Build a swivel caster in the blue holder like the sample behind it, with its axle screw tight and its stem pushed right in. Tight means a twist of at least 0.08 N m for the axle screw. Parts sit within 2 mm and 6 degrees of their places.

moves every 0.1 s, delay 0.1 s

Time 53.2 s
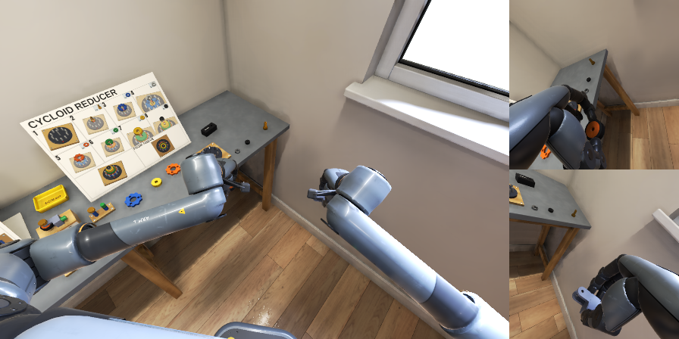C550 R551638338500600501513499599023t517526623i525566625m506565625r486543556e601610241 L481638347500600500486500401013t517475608i526435608m506455563r486457557e399601275

R501501502 B479500496
Rt501511497i500495498 B487500498
Rt501510498m500495498 B496500501
Rt501509498 B502500506
Rt501512497 B505500514
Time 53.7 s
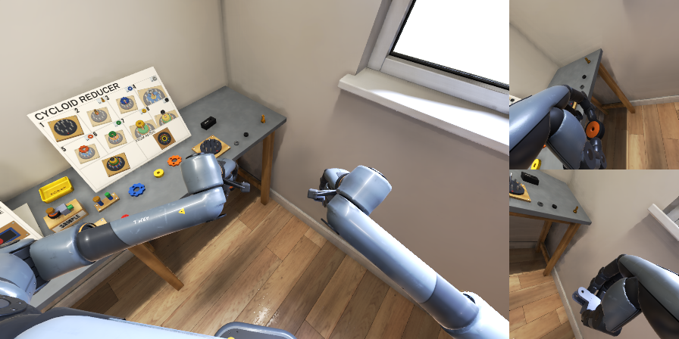C550 R551638338500600501513499599023t516526623i525566625m506566625r486543556e602610243 L481638347500600500486500401013t517475608i526435608m506455563r486457557e400601277

Rt501515496i500493498m500493497 B507500524
R499499500t502517495m500492497 L499500499 B508500533
R498499500t502518495i499491498m500490497 L498500499 B510500541
Rt502519495 B513501548
Ri499490498m500490496 B515501555
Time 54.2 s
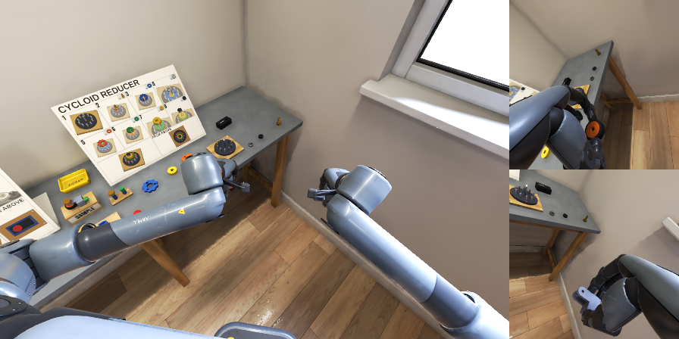C550 R551638338500600501513499599023t516526623i525566624m506566625r486543556e601610243 L481639346500600500486500401013t517475608i526435608m506455563r486457557e399601276

Rt502517495i499491497m500491496 B516501560
Rt502515496i500492498m500492497 L499500500 B518501565
Rt501514497i500493498m500493497 B519501571
Rt501514497 B520501576
R499500500t501513497 B521502580
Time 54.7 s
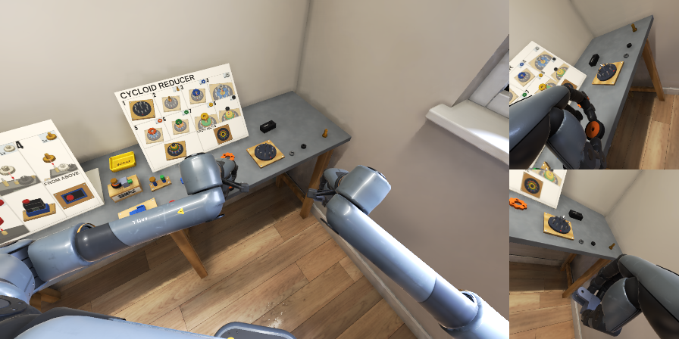C551 R551638338500600501513499599023t516526623i525565625m506565625r486543556e601610243 L481639346500600500486500401013t517475608i526435608m506455563r486457557e399600276

B522502582
R499500500 B523502583
L499500500 B523502583
Rt502515497 B522502583
B522502583
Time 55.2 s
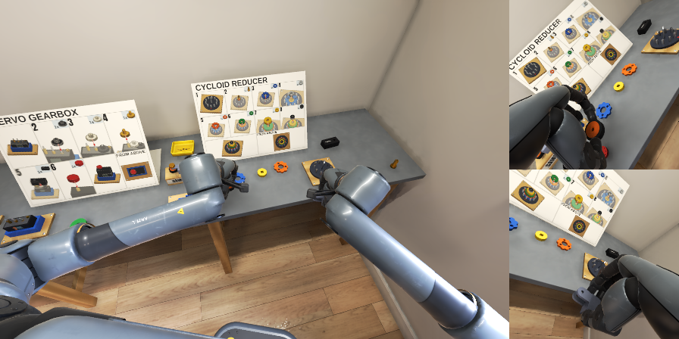C551 R551638338500600501513499599023t516526623i525565625m506565624r486543556e601610242 L481639346500600500486499401013t517475608i526435608m506455563r486457557e399600275

B522502580
Rt501513497i500494499m500494498 B521502576
Rt501512497 B520502573
Rt501510497i500495498m500495498 B518502568
Rt501509498i500495499 B517501562
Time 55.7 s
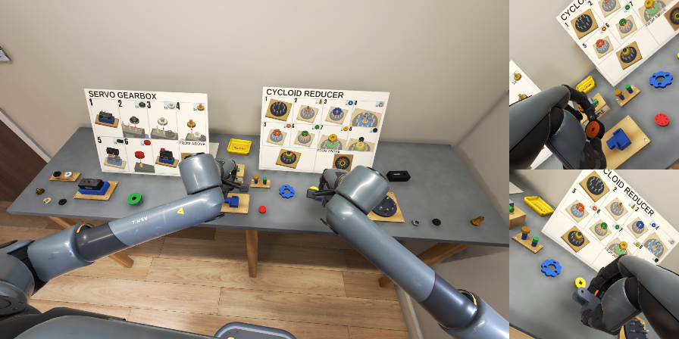C551 R551638338500600501513499599023t517526624i525565625m506565624r486543556e601610246 L480639346500600499486499401013t517475608i526435608m506455563r486457557e398600274

Rt501508498i500496499m500496499 B515501556
Rt501512497i500495499m500495498 L501499499 B513501551
Rt501514496i500494498m500494498 B512501545
Rt501514497 B510501536
R501500499t501513497 L501500500 B507501527
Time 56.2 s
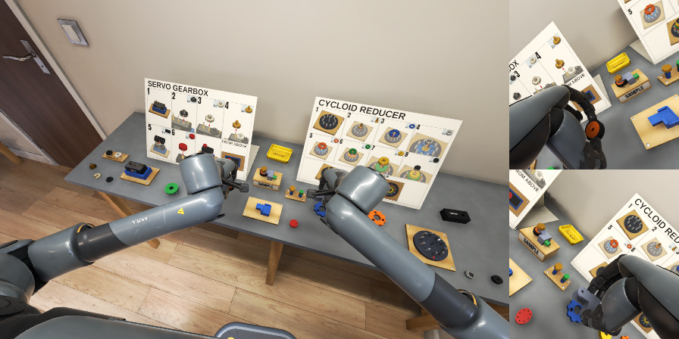C551 R551638338500600501513499599023t517526623i525565625m506565625r486543556e601610245 L481639346500600499486499401013t517475608i526435608m506455563r486457557e398600275

Rt501515496i500493498m500493497 B505501519
Ri500492498 B503501511
R501499499t502516496m500492497 L501499499
hold
hold
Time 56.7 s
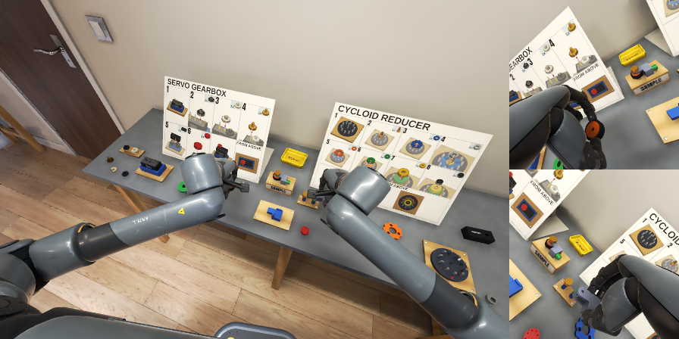C551 R551638338500600501513499599022t517526623i525565625m506565624r486543556e602610242 L481639346500600500486499401013t517475608i526435608m506455563r486457557e400601276

hold
hold
R490503501499502500500 L495504503499508497500 B500500500
R478507501499505501500 L490508506499517494500
R462511503498509502500 L482515510498526491500
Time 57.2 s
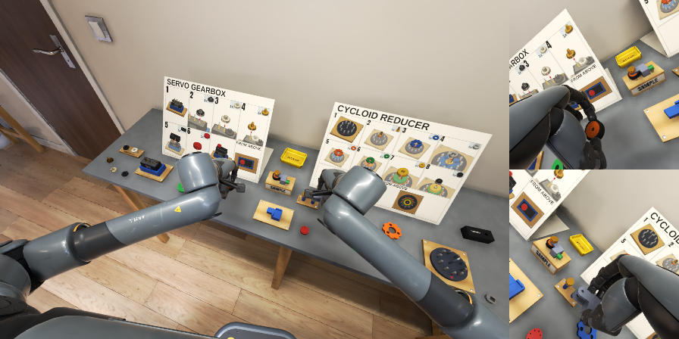C551 R548639338499600500516500599022t517526623i525565625m506565624r486543556e600611243 L480640347502600499478499402013t517475608i526435608m506455563r486457557e398600275

R451513504497511502500 L477519513497533488500
R449516504496511501500 L478516513497530487500t502493498i499507497
R453518502497510501500 L483509511499522489500
R465519500498507501500e473506512 L491504506500513494500
R478519499499504501500e485503506
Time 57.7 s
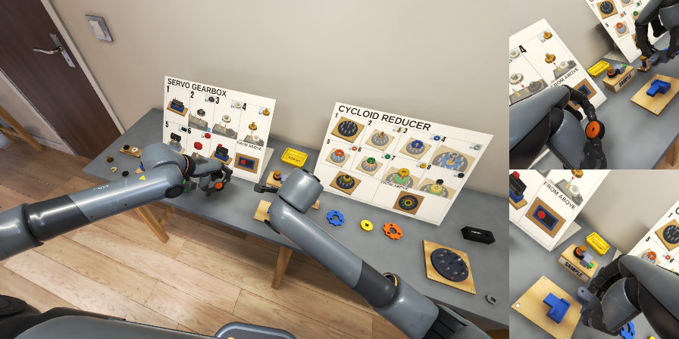C551 R525647339496600495533506594022t517526623i525565625m506565624r486543556e582618253 L472647352518598490436504423013t517475608i526435608m506455563r486457557e387584274

R488515499
R493510500
L499500500
R499502500
L500500500
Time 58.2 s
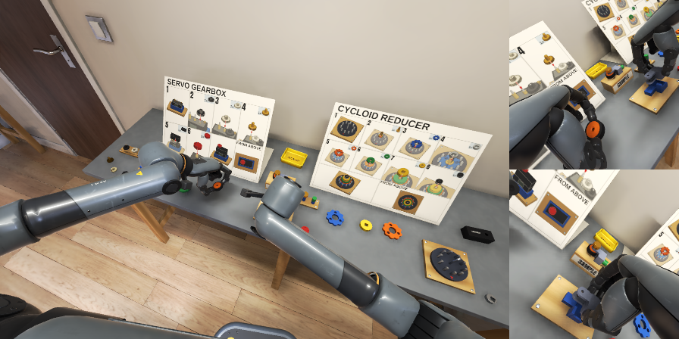C551 R519653339496600495536507593022t517526623i525565625m506565624r486543556e576619256 L471647352518598490435504424013t517475608i526435608m506455563r486457557e386582275

hold
hold
R500504499
R500509498500499499500
R498510499
R496508500500500500500
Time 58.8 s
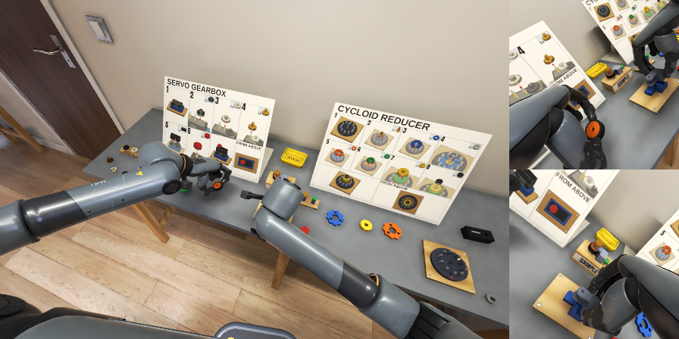C551 R519655339496600495535506593022t517526623i525565625m506565624r486543556e577620255 L471647353518598490435504424013t517475608i526435608m506455563r486457557e386582275

R496506501
R498503501
R500501502
R502500503
R501501502503500499500
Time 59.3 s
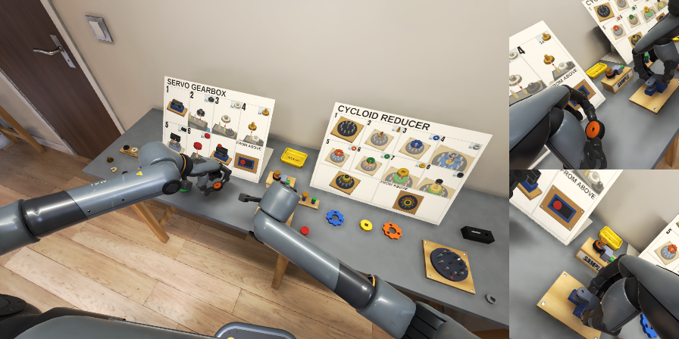C551 R518658339496600494535507593022t517526623i525565625m506565624r486543556e576620255 L471647353518598490435504424013t517475608i526435608m506455563r486457557e386582275

R500501500506500497500
R499501498506500497500
R499502498504500499500
R500503498502500500500
R500504498
